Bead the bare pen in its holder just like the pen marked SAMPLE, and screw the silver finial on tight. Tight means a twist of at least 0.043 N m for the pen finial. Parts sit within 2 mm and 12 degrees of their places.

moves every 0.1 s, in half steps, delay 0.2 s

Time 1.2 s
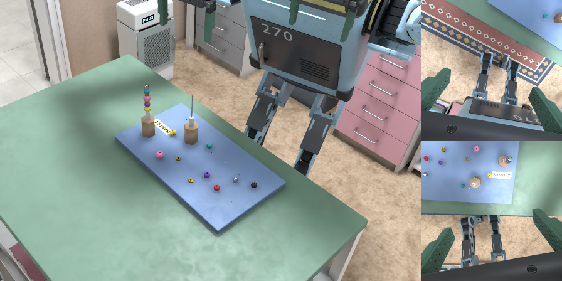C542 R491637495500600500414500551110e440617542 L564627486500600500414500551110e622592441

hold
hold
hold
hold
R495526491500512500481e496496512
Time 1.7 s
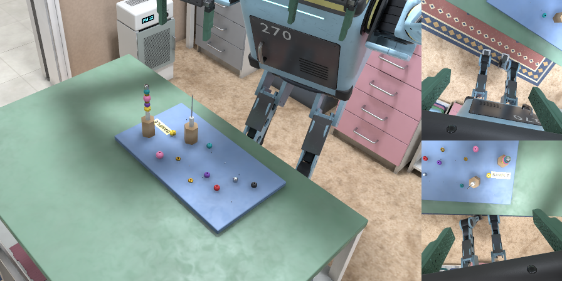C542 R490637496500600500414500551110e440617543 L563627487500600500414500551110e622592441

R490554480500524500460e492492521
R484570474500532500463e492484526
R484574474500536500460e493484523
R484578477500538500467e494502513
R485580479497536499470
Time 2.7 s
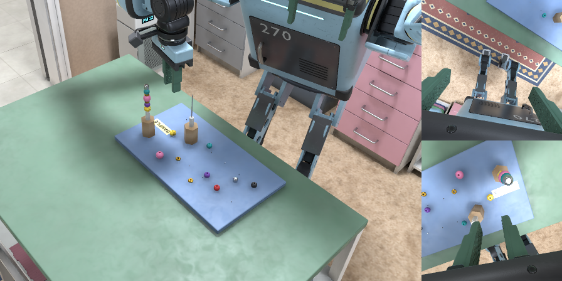C542 R484673486500600501445499584028e437622547 L563627487500600500414500551110e622592441

R502604499e501546497
R503590501
R502566499
R502536499
hold
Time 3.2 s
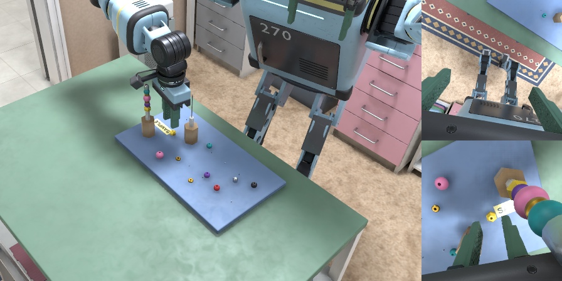C542 R484699486500600500445500583028e437635547 L563627487500600500414500551110e622592441

R500500500
hold
R500502500
R500512500500498500500
R500522500
R500526500500498500500
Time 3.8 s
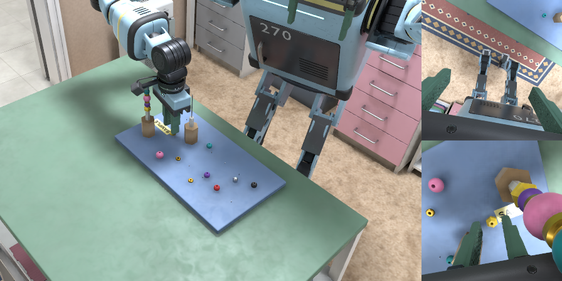C542 R484703486500600500445500583028e437637546 L563627487500600500414500551110e622592441

R500524500
R501516502
hold
hold
R500498500500500500472
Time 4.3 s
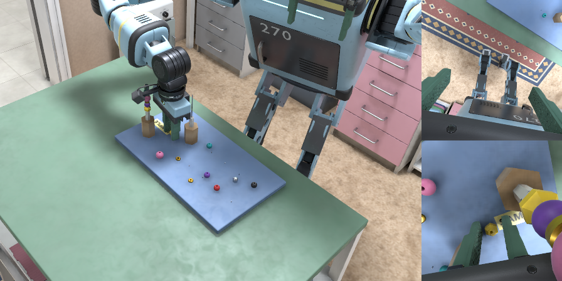C542 R484708486500600500444500583028e437640546 L563627487500600500414500551110e622592441

hold
hold
hold
hold
hold
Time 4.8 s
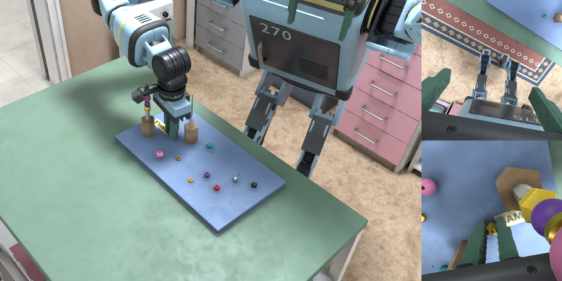C542 R484708486500600500444500583015e437640546 L563627487500600500414500551110e622592441

R500470500
R500438500
R500414500
R500400500e498446501
R503394498500496500500
R511394495500492500500
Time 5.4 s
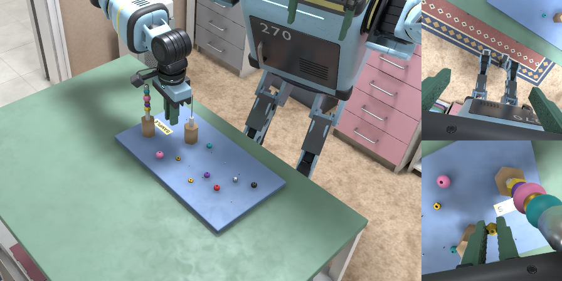C542 R484694486500600500444500583015e437635547 L563627487500600500414500551110e622592441

R526404489503484501500
R538416481503478501500
R546446476500484500500
R545476474e524480459
R529494482500498500500
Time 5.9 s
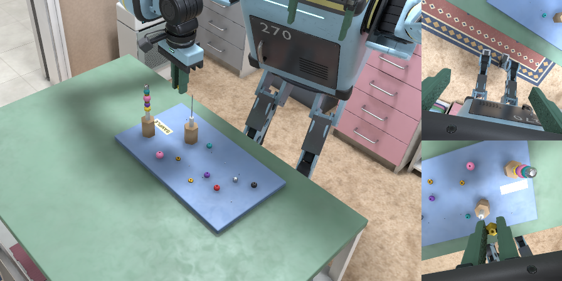C542 R490668483500600500434500575015e439622542 L563627487500600500414500551110e622591441

hold
hold
hold
hold
hold
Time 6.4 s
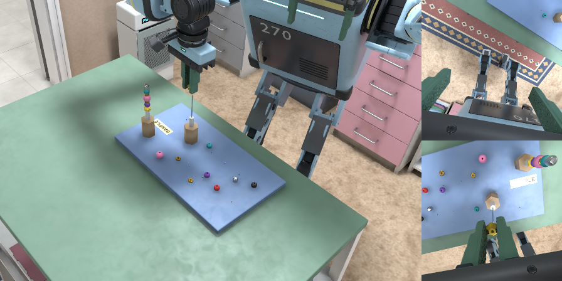C542 R495666480500600500432500574015e443619536 L563627487500600500414500551110e622592441

R501504502
R503508505
R503510505
R502512503
R501512502
R500512500
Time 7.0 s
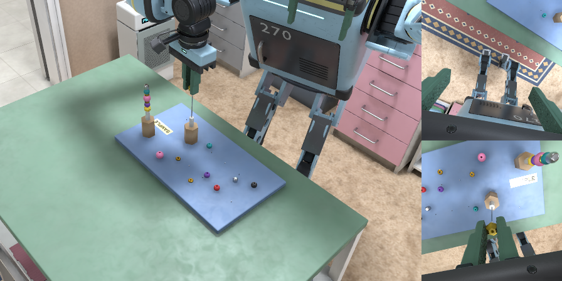C542 R496668481500600500432500574015e443620536 L563627487500600500414500551110e622592441

R500512500
R501510502
R501510502
R500510500
R500508500
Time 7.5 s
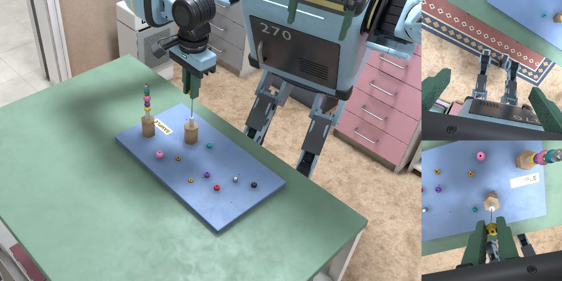C542 R496671481500600500432500574015e443621536 L563627487500600500414500551110e622592441

hold
hold
R502520499
R502540499
R500552500
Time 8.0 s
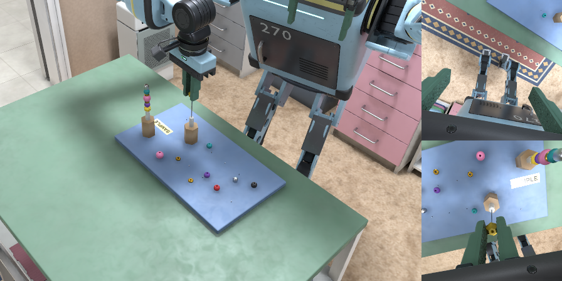C542 R496673481500600500432500574015e442622536 L563627487500600500414500551110e622592441

R497554499
R500552500
R500542500500500500514e498516501
R500524500500500500512e500504500
hold
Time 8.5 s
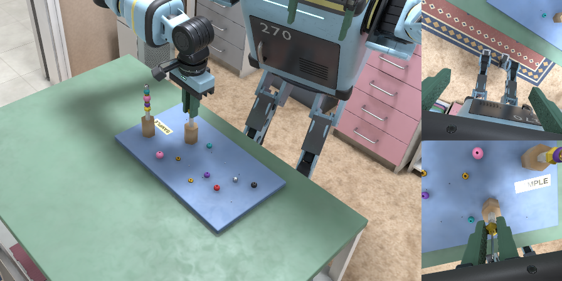C542 R496687481500600500432500574015e442629536 L563627487500600500414500551110e622592441

hold
hold
hold
R500472500
R500440500
R497416499
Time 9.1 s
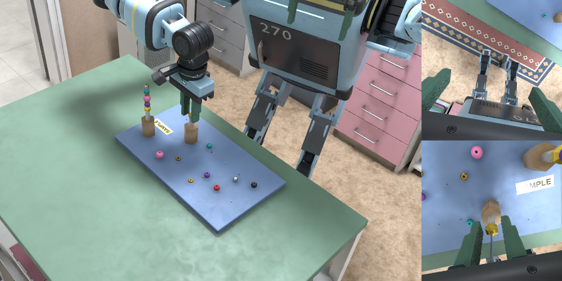C542 R496688481500600500432500574027e442630536 L563627487500600500414500551110e622591441

R500408496
R509422476500508500500
R518448453500518500500
R525490430500526500500
R530526416500530500500e551502434
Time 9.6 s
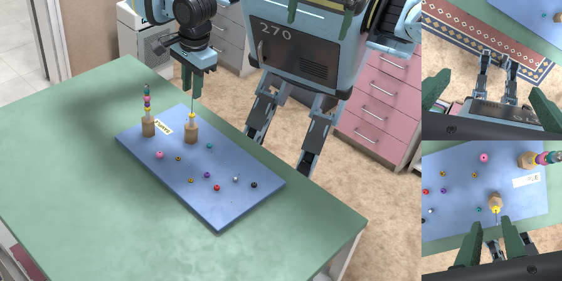C542 R497667477500600500436500577027e444620535 L563627487500600500414500551110e622591441

R533546412500534500500
R531556417500534500500
R525570430500528500500
R519582446498520501500
R512592467
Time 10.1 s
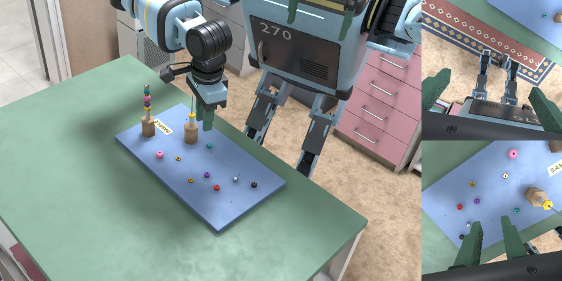C542 R505676456500600501460499592027e457622518 L563627487500600500414500551110e622591441

R507598481
R503588493497500499500
R503566501
R501536502
hold
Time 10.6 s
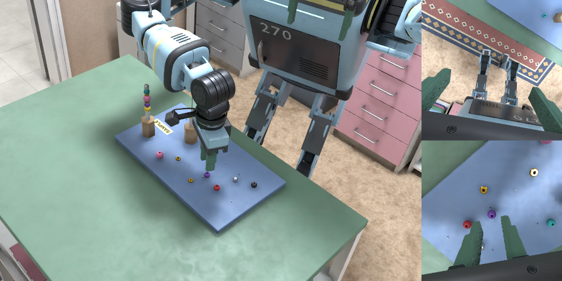C542 R508699449500600500466500594027e464635512 L563627487500600500414500551110e622591441

hold
hold
R500512500
R500524500
R502530499
R501524497
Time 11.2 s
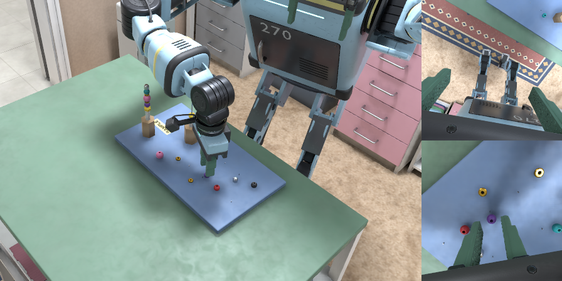C542 R508703449500600500466500594027e464637512 L563627487500600500414500551110e622591441

R502514499
R500506500
hold
R500500500500500500473
hold
